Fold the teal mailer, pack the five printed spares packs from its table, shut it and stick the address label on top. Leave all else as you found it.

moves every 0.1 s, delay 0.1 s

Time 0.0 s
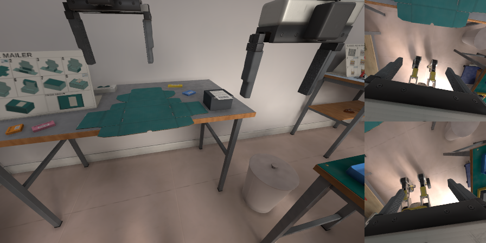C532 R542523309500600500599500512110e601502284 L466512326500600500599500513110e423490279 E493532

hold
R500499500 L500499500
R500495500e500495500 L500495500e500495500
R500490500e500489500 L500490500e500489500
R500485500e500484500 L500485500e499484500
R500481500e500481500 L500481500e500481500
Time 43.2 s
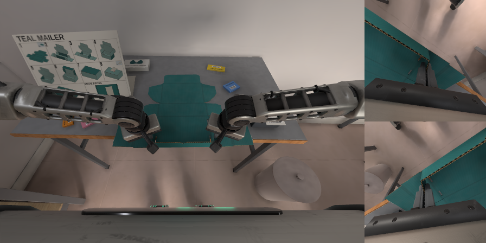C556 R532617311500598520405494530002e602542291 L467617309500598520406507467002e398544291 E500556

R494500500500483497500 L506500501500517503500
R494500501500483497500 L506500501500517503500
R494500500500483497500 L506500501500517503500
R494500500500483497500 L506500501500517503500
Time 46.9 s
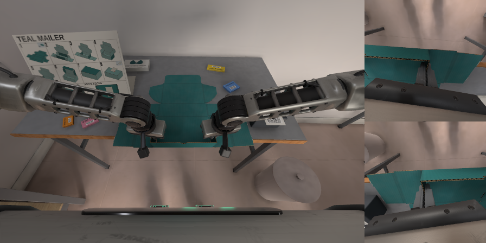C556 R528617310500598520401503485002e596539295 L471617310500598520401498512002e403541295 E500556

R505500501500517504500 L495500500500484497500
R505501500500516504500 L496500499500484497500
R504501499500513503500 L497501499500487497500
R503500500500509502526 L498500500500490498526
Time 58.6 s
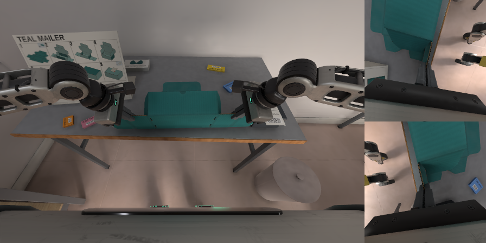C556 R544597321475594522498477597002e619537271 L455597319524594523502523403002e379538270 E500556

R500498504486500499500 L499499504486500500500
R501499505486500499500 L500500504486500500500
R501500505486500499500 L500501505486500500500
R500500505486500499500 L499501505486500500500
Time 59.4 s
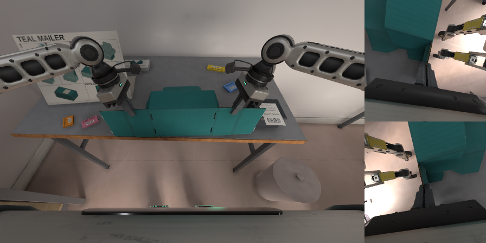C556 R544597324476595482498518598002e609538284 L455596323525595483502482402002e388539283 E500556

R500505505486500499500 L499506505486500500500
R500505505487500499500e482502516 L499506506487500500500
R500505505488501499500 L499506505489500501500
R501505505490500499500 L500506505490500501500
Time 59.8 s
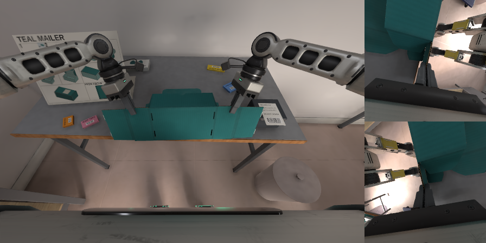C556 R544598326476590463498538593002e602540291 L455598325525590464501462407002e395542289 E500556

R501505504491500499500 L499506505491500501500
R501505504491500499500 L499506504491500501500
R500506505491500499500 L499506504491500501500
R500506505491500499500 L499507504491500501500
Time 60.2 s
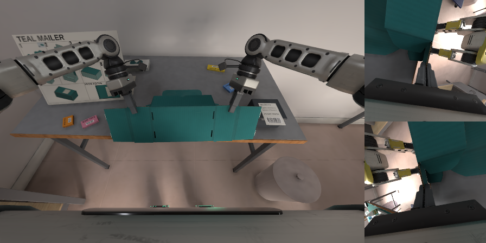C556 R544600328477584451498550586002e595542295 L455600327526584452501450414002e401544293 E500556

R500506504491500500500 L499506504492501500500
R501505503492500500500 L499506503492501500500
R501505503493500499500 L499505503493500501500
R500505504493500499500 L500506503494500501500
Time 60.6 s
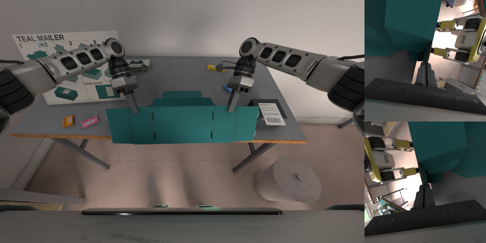C556 R544603330477577440498561579002e587545299 L455602329526577441501439421002e409546297 E500556

R500505503494500500500 L499505503494501501500
R500504502495500500500 L499504503495501501500
hold
hold
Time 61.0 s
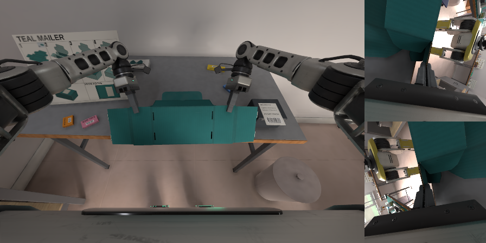C556 R544605331477571434499568573002e580547302 L454604330526571435501432427002e416548300 E500556

R501500500
hold
hold
R501498499503500499500 L500499499503501501500
R501496497506500499500 L500496497506501501500
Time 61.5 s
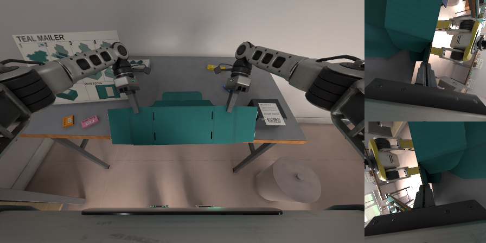C556 R544605332477571433499568573002e579547302 L455604330526571434501432427002e416548300 E500556

R501492495510500500500 L500493495510501501500e475489491
R500491494512499500500e530487488 L499491493513501500500
R500490494513499500500 L498491492514500500500
R499490494514500500500 L498492493514500501500
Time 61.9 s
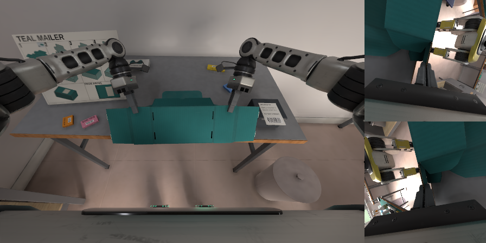C556 R544602330477579443499558581002e589544298 L455602328525579444501442419002e406545297 E500556

R498491494514500500500 L498492494514500501500
R498491494514500500500 L497492494514500500500
R497492493514500500500 L497492494514500500500
R497493493514500501500 L496493495514500501500
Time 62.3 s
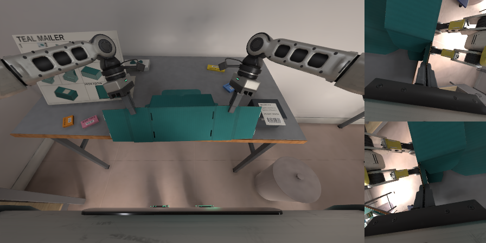C556 R543599327477589460498541591002e600540293 L454599325525589461502459409002e396542290 E500556

R498495494513500501500 L496494495514500500500
R498495495513500500500 L496496495514500500500
R497495495513500500500 L496496495514500500500
R497496495514500500500 L496496495514500500500
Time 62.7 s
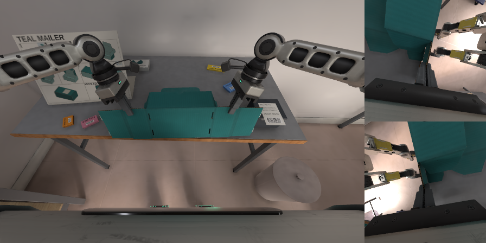C556 R542597325476595478498522598002e607538287 L452596323525595480502478402002e388539283 E500556

R497498495514500500500 L495498496514500500500
R497499495513500500500 L495499496514500500500
R497500496513500500500 L495499496514500500500
R497501496514500500500 L495500496514500501500
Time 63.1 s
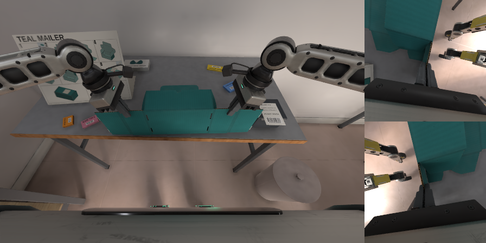C556 R540595323476597498498502600002e612537282 L451596321524597499502498400002e382538275 E500556

R497501496514500500500e509497489 L495501495514500500500
R497502496514500500500 L495502495514500500500
R497503496514500500500 L495502496514500500500
R497504496513500500500 L495503497514500500500
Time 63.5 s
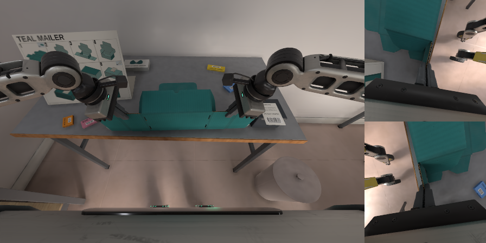C556 R539596321476595518498481598002e615536277 L449596319524595519502519402002e377537267 E500556

R497504497513500500500 L495504497514500500500
R497505496514500500500 L495505497514500500500
R497506496514500500500 L495506497514500500500
R498507497514500500500 L495506497514500500500
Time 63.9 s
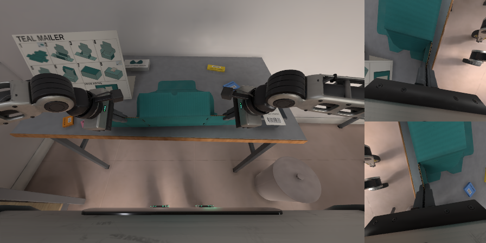C556 R537598319475590536498462593002e617539274 L448598317523590537502538407002e374538259 E500556

R498508497513500500500 L495507498514500500500
R498508497513500500500 L496508498514500500500
R499509497514500500500 L496509498514500500500
R499510497514500501500 L497510497514500500500
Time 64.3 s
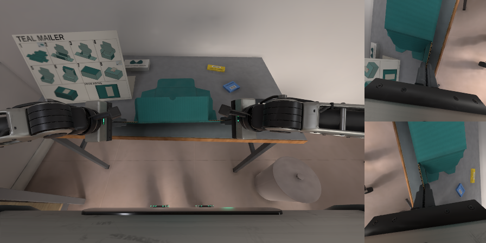C556 R535601318475581553498445583002e618544271 L446601316523581554501556417002e372539253 E500556

R499511497514501501500 L497511498514500500500
R499511497514500500500 L497511498514500500500
R499512497514500500500 L497512498514500500500
R500512497513500500500 L498513498513500500500
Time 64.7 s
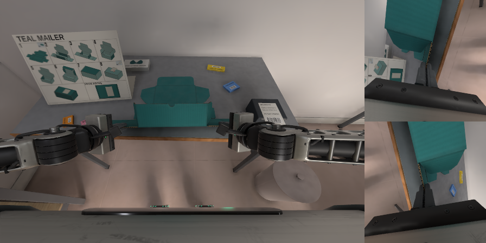C556 R535606317475568569498429570002e618551267 L445605315523568570501571430002e372541249 E500556

R501512497513500500500 L499514498513500500500
R501512498513500500500 L498514498514500500500e504513501
R500514497513500501500 L498514498514500500500
R501515496513501501500 L499514498513500500500
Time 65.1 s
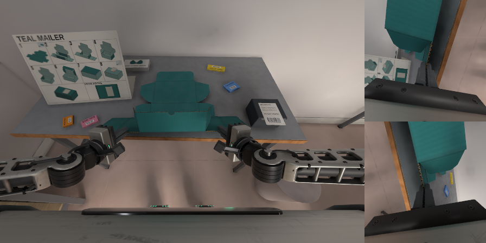C556 R534611316474553581498416555002e616558263 L445611314523553582501584446002e373547248 E500556

R501515495514500500500e493516495 L499515497513500500500
R501515495513500500500 L499515496513500500500
R501515495513500500500 L498516495514500500500
R502515495513500500500 L498516495514500500500
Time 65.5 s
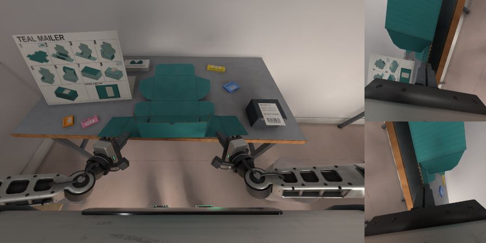C556 R534617314474536590499407537002e613566260 L445617312523535591501593463002e376555249 E500556

R502516496513500500500 L499516497513500500500
R501516496513500500500 L499516498513500500500
R501517497513500500500 L498517498513499500500
R502516498513500501500 L497516498513499500500
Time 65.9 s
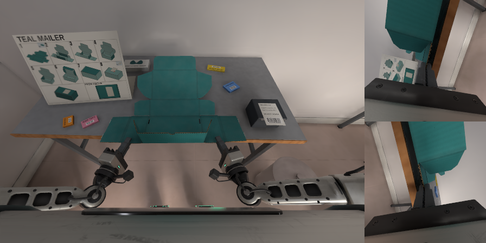C556 R534624312474517595499401517002e608574258 L445624310523516596500599483002e381565249 E500556

R502513499510500501500 L498513499510499501500
R502509500507500500500 L498509500507499500500
R502505500 L498505500504499500500
hold
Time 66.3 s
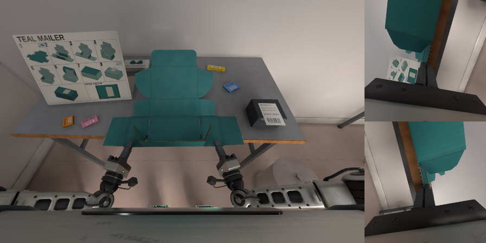C556 R534629311474501596500400501002e602580258 L445629310523501597500600499002e387573249 E500556

hold
R500500500500500500500
hold
hold
hold
R500500500
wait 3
R500500500500500500526
hold
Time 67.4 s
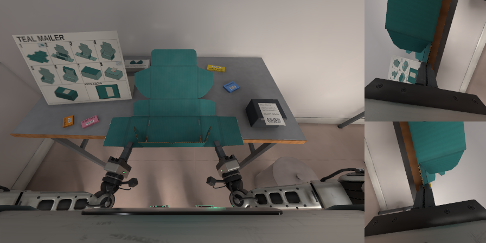C556 R534630311474500597500400500002e601581258 L445630310523500597500600500002e387574249 E500556

hold
L500500501500500500500
hold
R502500496500499500500
R505499491500498500500 L500500500
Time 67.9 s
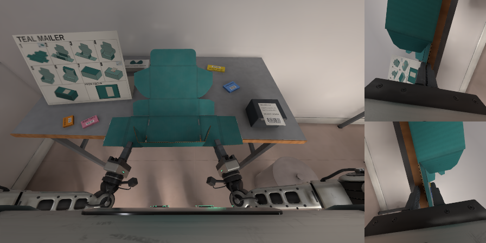C556 R534630311474500596500400500028e601581258 L445630310523500597500600500002e387574249 E500556

R507499483499495500505
R508498475499493501500
R508496477496493502497
R507493486491494504500
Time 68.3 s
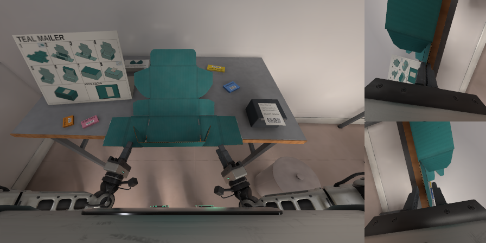C556 R537629303466501594501400502033e605578255 L445630310523500597500600500002e387574249 E500556

R505490495487495506500
R504490499485496507500
R503489501485496508500
R503489501484496508500
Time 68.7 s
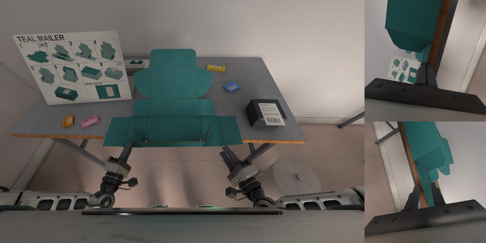C556 R539625301459516590509403521030e614569253 L445630310523500597500600500002e387574249 E500556

R503488501484496507500
R504488501484496507505
R503490504485497508500
R503493507485500508500
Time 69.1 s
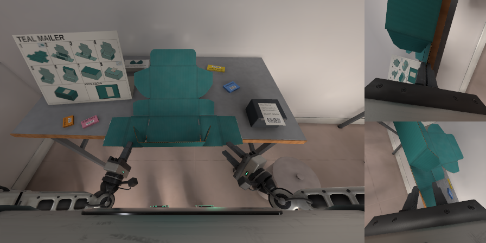C556 R541620301452532582517412544035e621557252 L445630310523500597500600500002e387574249 E500556

R502495510485502508500
R502495512484504508503
R502496514484505508500e503487504
R501496514485505508503
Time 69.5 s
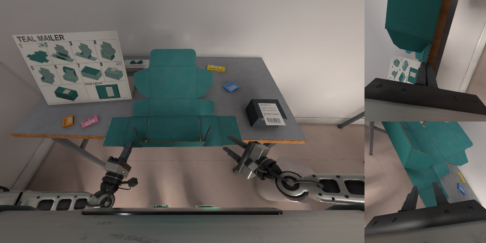C556 R542618306450544575529427562038e624550251 L445630310523500597500600500002e387574249 E500556

R502496514485504507500
R502496514485504507503
R501496514484505508500
R500497514484505508503
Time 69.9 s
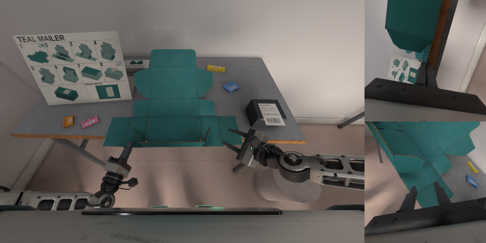C556 R542617312449554567541447574044e625545253 L445630310523500597500600500002e387574249 E500556

R500497514484505508500
R500496514484505508503
R501496514485505508500
R501496514485505508503
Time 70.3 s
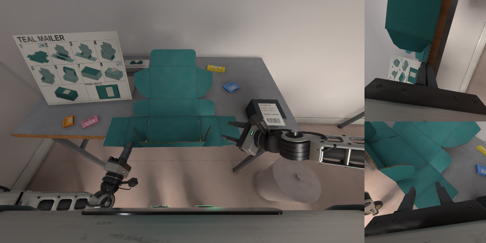C556 R542615318447563557552471580050e624541257 L445630310523500597500600500002e387574249 E500556

R501496514484505508500
R500496514484505507504
R500496513484505507500
R501496513484505508500
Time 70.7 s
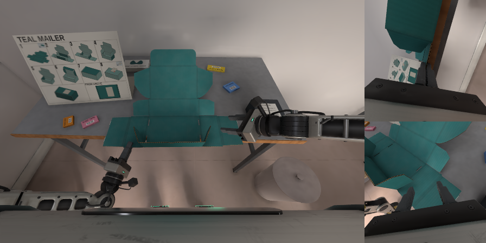C556 R542613324443568546559496580057e622534265 L445630310523500597500600500002e387574249 E500556

R503497511488504506500
R502498506
hold
hold
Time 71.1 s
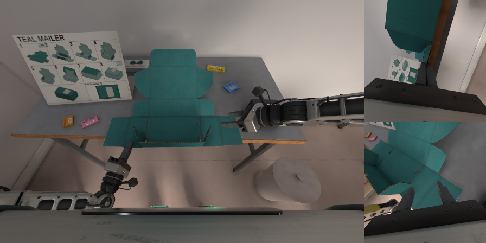C556 R543612327440570539563511577057e617523275 L445630310523500597500600500002e387574249 E500556

Re502504497
hold
R501501500e502506496
hold
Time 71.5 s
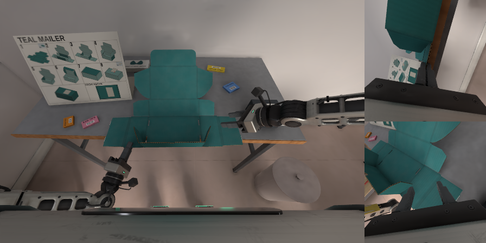C556 R543612327440570539563511577057e618524274 L445630310523500597500600500002e388574249 E500556

Re504507494
Re505510492
Re506513490 Le501501500
Re505515489
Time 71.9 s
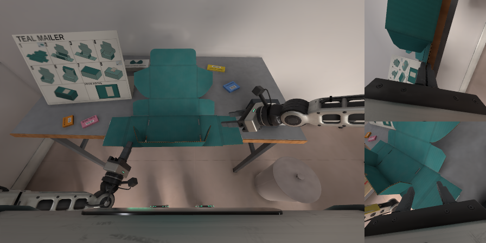C556 R543611327440570539563511577057e619526272 L445629310523500597500600500002e387574249 E500556

Re505514489
Re504515489
Re504515489
R500500500e503514490
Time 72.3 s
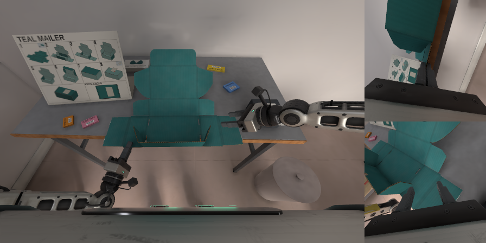C556 R543612327440570539563511577057e622534267 L445630310523500597500600500002e387574249 E500556

Re502514491
Re502513490
R501500501499501501505e501512492
R501499506494502503500
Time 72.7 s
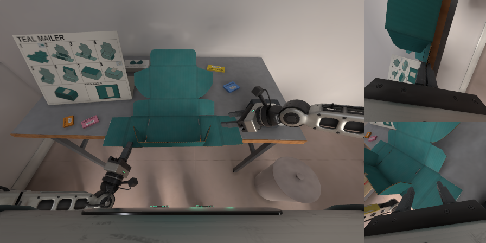C556 R543612327440570539563511577057e623539263 L445630310523500597500600500002e387574249 E500556

R500498511488504506504
R498498514485506507500
R497500514484507506503
R496501515484507506500
